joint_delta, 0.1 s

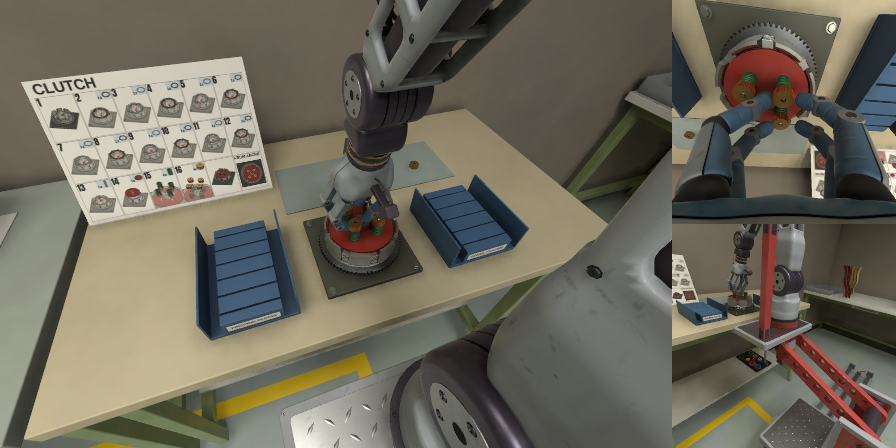R joints -3 -2 145 2 23 -95, 621 20 987, 22 2 -97, -11 99 0, 26, tips 18 -21 146, 18 21 146, -18 21 147, -18 -21 147. Torso joints 406. Base. Head -19 49. Camera 287 165 1374, 62 -21 -76, -32 -95 0

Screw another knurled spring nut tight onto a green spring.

R526506495614517175501t500501500i500500500m500500499r500501499 B500500500
